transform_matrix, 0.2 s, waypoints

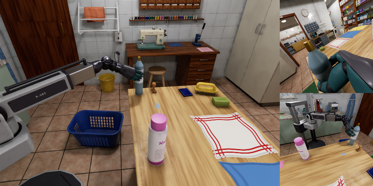R 812 -217 167, 86 -9 -50, -12 -99 -3, 54, tips 16 14 122, 21 83 123, 3 83 123, -13 80 119, -28 82 106. Camera 15 -857 649, 66 52 -53, 62 -78 0
matrix: 0.494 -0.122 0.861 0.812 -0.083 -0.992 -0.093 -0.217 0.865 -0.025 -0.500 0.167; gripper: 0.054; thumb: 0.016 0.014 0.122; index: 0.021 0.083 0.123; middle: 0.003 0.083 0.123; ring: -0.013 0.080 0.119; little: -0.028 0.082 0.106

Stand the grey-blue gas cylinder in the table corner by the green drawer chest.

matrix: 0.495 -0.120 0.861 0.813 -0.084 -0.992 -0.090 -0.217 0.865 -0.028 -0.501 0.167; thumb: 0.016 0.015 0.122; middle: 0.004 0.084 0.123; ring: -0.012 0.082 0.119
